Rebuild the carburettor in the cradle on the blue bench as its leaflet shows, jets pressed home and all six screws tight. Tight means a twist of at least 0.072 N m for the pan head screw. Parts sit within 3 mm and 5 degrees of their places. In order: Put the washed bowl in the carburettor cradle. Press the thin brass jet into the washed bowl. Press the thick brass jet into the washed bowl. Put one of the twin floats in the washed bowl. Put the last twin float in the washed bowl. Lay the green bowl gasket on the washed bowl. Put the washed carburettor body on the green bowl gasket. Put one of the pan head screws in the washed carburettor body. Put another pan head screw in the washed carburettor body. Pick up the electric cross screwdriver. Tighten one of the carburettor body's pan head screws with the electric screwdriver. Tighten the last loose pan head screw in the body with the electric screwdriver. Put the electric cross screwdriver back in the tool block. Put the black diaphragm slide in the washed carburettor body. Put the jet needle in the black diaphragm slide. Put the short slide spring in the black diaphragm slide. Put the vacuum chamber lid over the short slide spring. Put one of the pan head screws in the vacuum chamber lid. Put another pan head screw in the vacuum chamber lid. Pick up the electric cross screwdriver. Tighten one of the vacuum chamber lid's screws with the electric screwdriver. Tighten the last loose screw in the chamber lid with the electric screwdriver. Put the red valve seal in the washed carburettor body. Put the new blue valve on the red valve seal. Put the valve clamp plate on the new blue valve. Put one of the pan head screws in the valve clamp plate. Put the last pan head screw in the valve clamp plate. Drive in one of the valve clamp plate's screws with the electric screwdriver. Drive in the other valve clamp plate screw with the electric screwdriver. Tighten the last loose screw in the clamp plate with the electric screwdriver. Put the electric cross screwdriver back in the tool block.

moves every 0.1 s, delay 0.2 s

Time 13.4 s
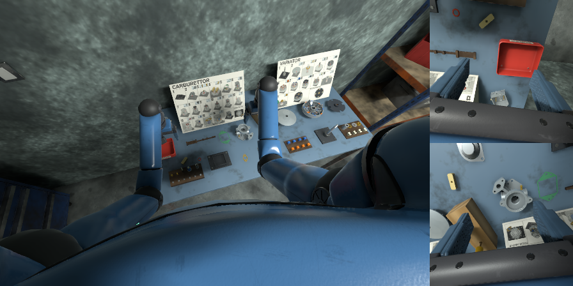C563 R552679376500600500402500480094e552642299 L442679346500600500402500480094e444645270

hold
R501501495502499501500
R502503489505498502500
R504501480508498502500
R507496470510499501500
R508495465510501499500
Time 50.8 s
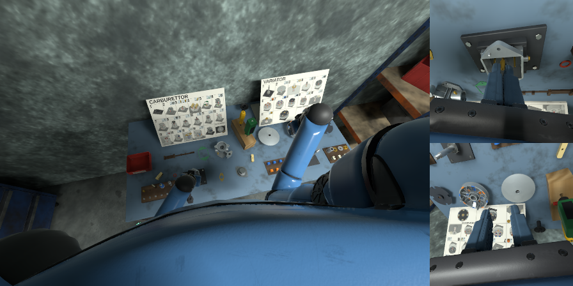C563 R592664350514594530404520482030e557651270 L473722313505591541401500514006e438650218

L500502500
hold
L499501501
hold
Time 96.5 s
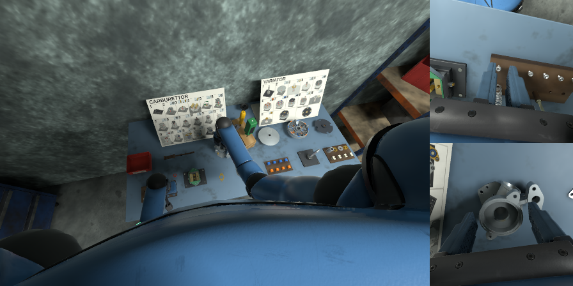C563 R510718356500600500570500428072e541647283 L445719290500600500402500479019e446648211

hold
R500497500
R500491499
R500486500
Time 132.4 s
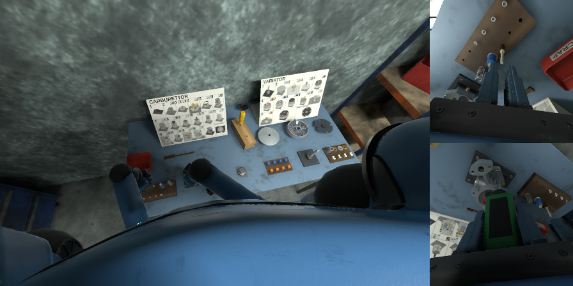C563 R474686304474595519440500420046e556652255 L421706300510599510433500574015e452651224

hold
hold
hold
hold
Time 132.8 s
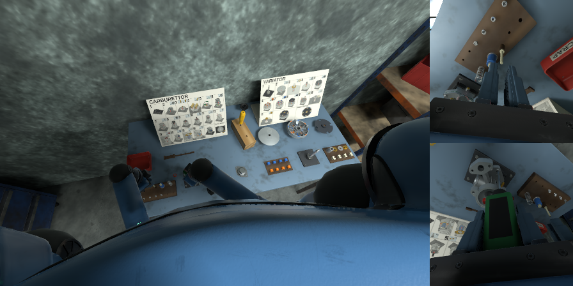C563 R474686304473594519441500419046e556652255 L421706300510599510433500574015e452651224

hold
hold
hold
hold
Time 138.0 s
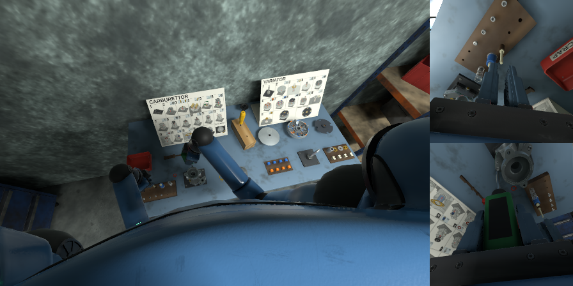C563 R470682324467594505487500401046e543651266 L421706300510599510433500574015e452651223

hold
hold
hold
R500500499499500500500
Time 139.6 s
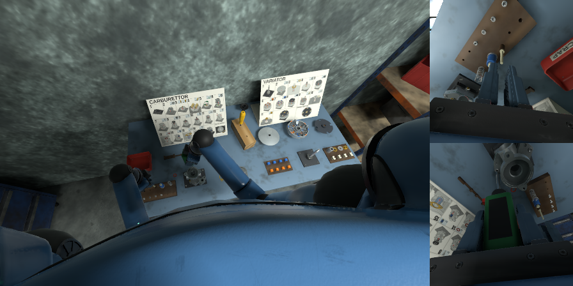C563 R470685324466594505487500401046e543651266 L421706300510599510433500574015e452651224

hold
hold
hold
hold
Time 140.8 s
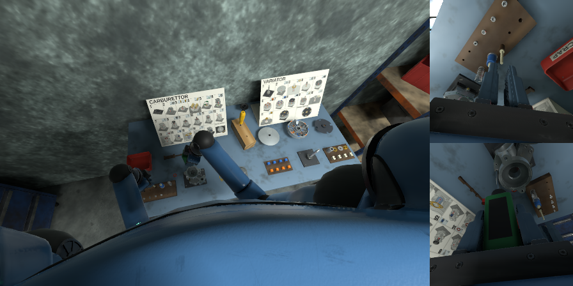C563 R470686324465594506487501401046e544651265 L421706300510599510433500574015e452651223

R500507498
hold
hold
hold
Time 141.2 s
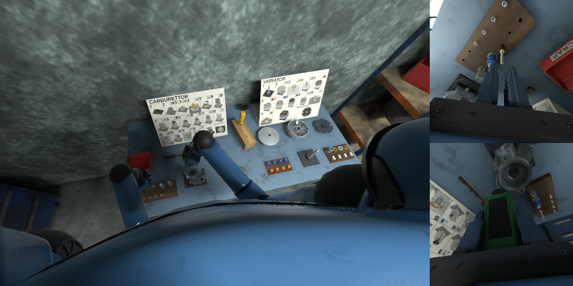C563 R470686324465594506487501401046e544651265 L421706300510599510433500574015e452651224

hold
R501507498
hold
hold
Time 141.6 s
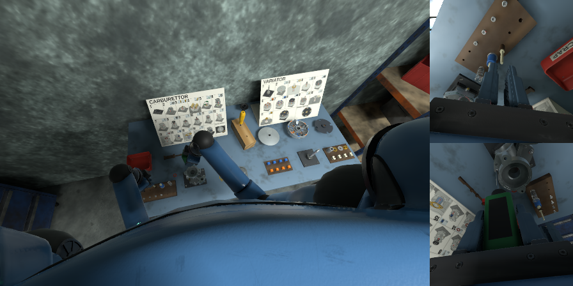C563 R470686324465594506487501401046e544651265 L421706300510599510433500574015e452651224

hold
hold
hold
R501507498
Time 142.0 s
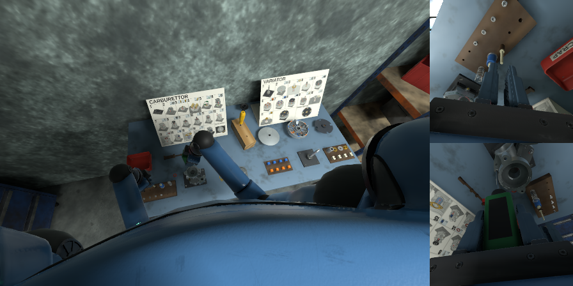C563 R470686324465594506487501401046e544651265 L421706300510599510433500574015e452651223

hold
hold
hold
hold
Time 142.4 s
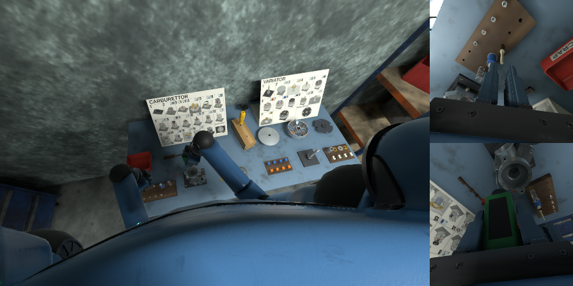C563 R470686324465594506487501401046e544651265 L421706300510599510433500574015e452651224

hold
hold
R501507498
hold
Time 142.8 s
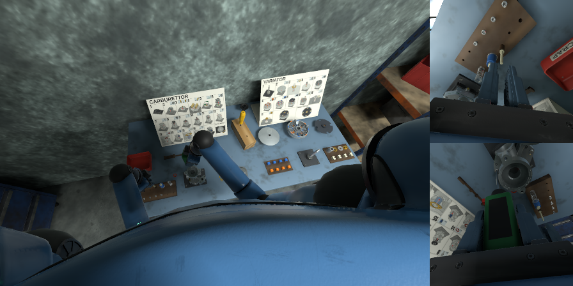C563 R470686324466594505489501401046e544651265 L421706300510599510433500574015e452651224

hold
R501504500498500500500
R500501501498496500500
R500500501498491499500
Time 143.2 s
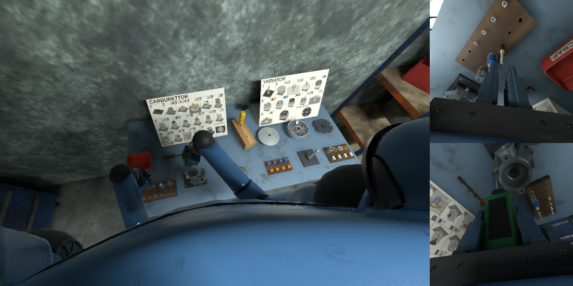C563 R470686324466594505490501401046e544651265 L421706300510599510433500574015e452651224

R500498501498489499500
R500497500499492500500
R500495500
R500493499
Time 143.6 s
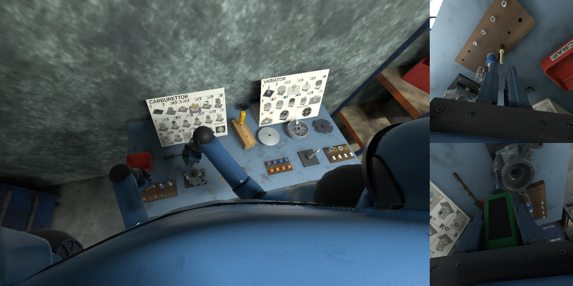C563 R470686323466594497504499400046e542651267 L421706300510599510433500574015e452651223

R500492499
R500486500
R500478500
R500474500
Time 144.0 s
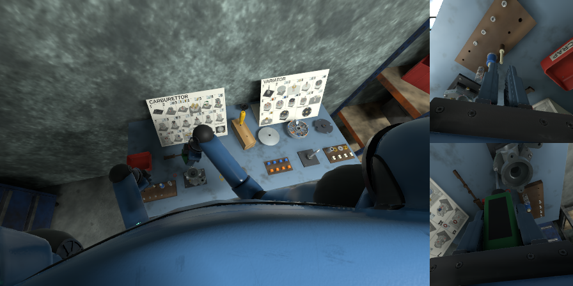C563 R470682323466594498504499400046e541651268 L421706300510599510433500574015e452651223

R501473500
R504474502500501500500
R509477505500503500500
R520486510500508499500
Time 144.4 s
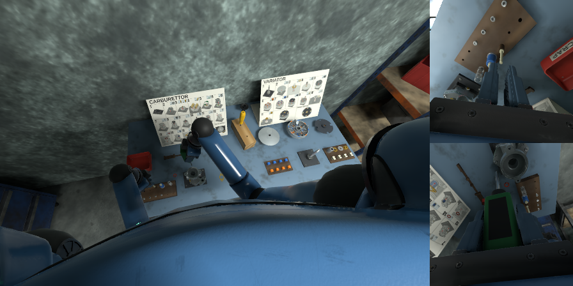C563 R470672324466594498504499400046e539650270 L421706300510599510433500574015e452651223

R531495516500512498500
R537501520500515498500
R540503522500518499500
R540505522500518499500
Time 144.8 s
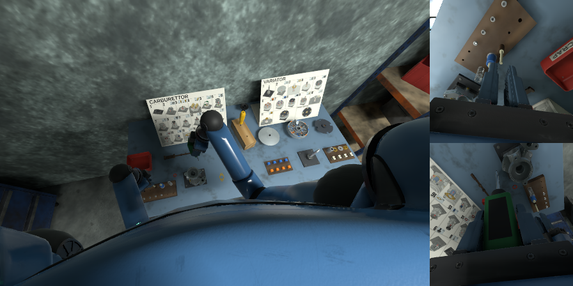C563 R481667329468595502490499401046e541650272 L421706300510599510433500574015e452651223

R539505521500518498500
R537504521500519498500
R535502522501519499500
R535502522501518500500
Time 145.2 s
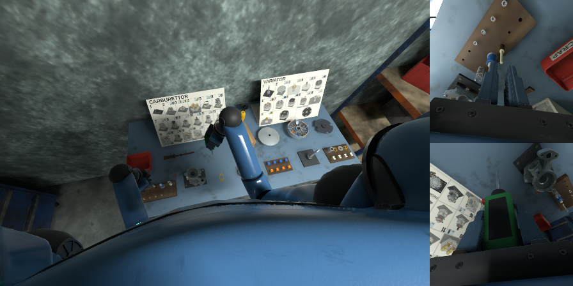C563 R498669339471595510463499407046e545651269 L421706300510599510433500574015e452651223

R535503522501518500500
R535504523501519500500
R536505525501519500500
R536504526501518500500
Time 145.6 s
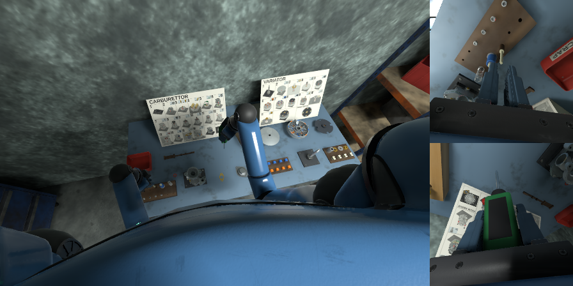C563 R516671351476595520435500424046e548651270 L421706300510599510433500574015e452651223

R537504527501518500500
R539503528501518500500
R539502527501517501500
R535502524501514501500
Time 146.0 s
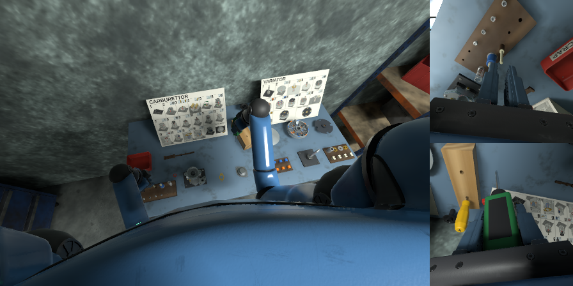C563 R530674361481595526418500442046e549650273 L421706300510599510433500574015e452651223

R530503520502512500500
R523505515502509500500
R515506509501505500500
R507503504500502500500
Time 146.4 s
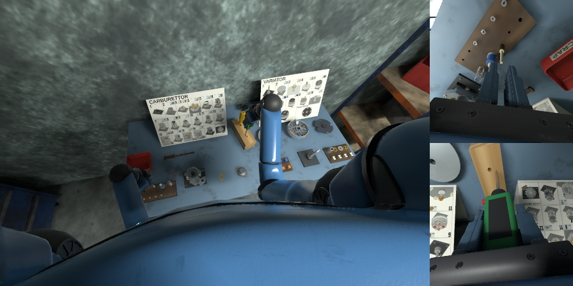C563 R546676372486594531408499462046e552649279 L421706300510599510433500574015e452651223

R502500501
hold
hold
R499502499
R499505498
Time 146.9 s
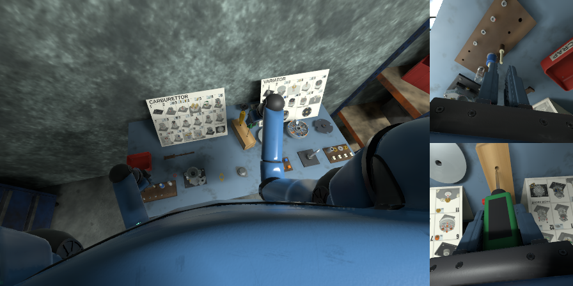C563 R548677373487594531407499463046e552649280 L421706300510599510433500574015e452651223

R499505498501500501500
R499504499
R500504499500500500500
R500505499
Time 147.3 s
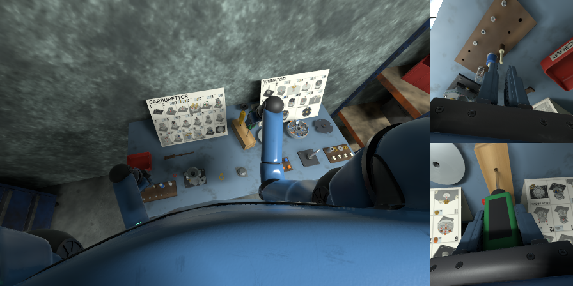C563 R547680373486594532407499463046e552649278 L421706300510599510433500574015e452651223

R500508500
R500512500
R500516499
R501519498
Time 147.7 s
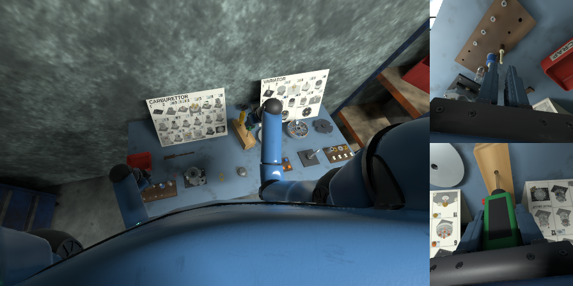C563 R547684373486594531407499463046e552650277 L421706300510599510433500574015e452651223

R500519499
R500518500
R500513500
R500509499
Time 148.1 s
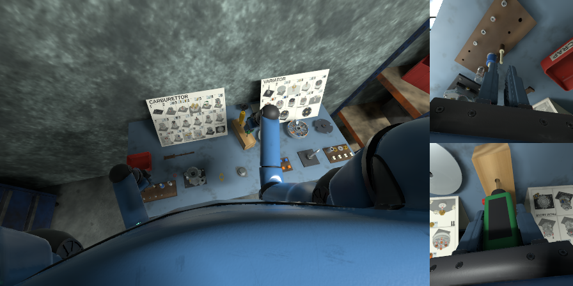C563 R548693373486594532407499463046e552650275 L421706300510599510433500574015e452651223

hold
R499500499
hold
hold
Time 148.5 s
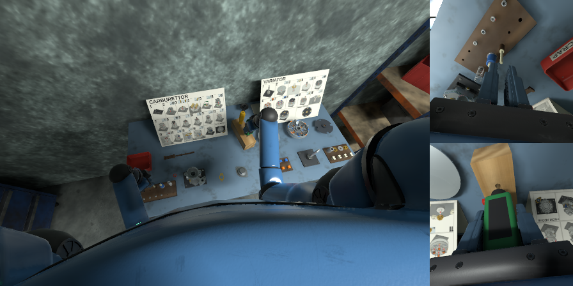C563 R548696373486594532407499463046e552650275 L421706300510599510433500574015e452651223

R500500500500500500524
hold
hold
R500499499
hold
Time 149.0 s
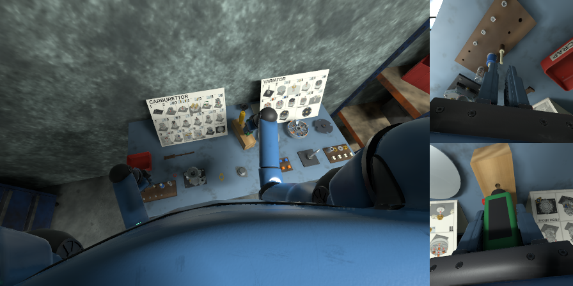C563 R547696373487594532407499463054e552650275 L421706300510599510433500574015e452651223

hold
hold
R501494497
R502488495
R503483494
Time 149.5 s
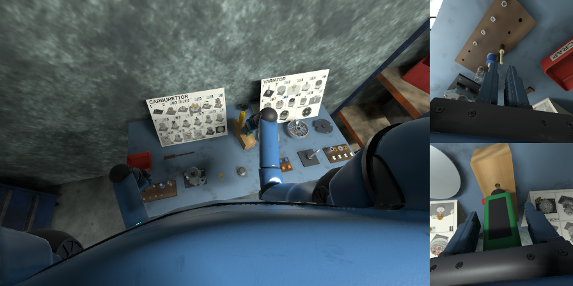C563 R547695373487594532407499463070e552650275 L421706300510599510433500574015e452651223

R503480494
R503478493
R503477492
R503478492
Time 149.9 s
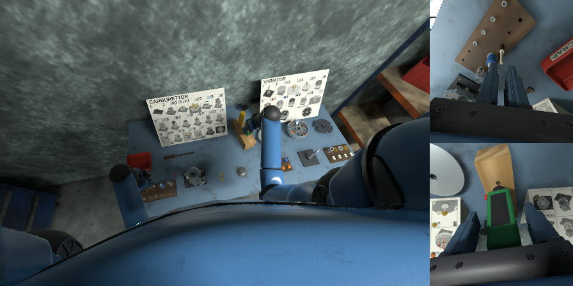C563 R549687370487594532407499463070e552650273 L421706300510599510433500574015e452651223

R502480494500500500466 L500498500
R501480501 L499489502
R500479509500501500500 L498479504502500502500
R499481522499502500500 L496470509505500505500
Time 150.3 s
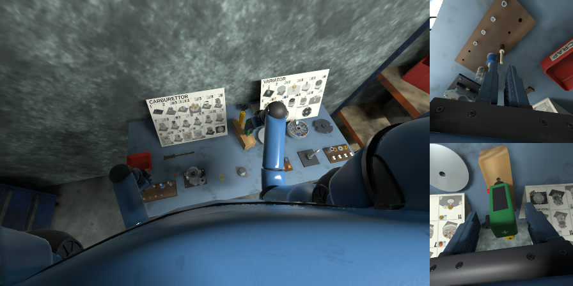C563 R550678367487594532407499463070e552650274 L421705300510599510433500574015e452651224

R498484533499503499500 L493464514507499507500
R498488543499504499500 L491459518510499509500
R498491549499504499500 L490457519511499511500
R499493551499504499500 L491461518509499509500
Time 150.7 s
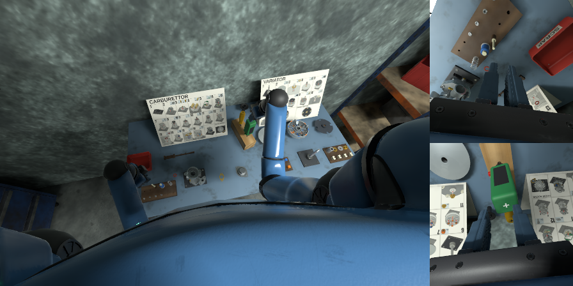C563 R549670379489594532406500467036e553646290 L418690305501598518432487573015e451651224

R500494550499505499500 L493466516507499507500
R500494550500505499500 L495473511505500504500
R499493550500503499500 L497481506502500502500
R500493548500503500500 L499490503
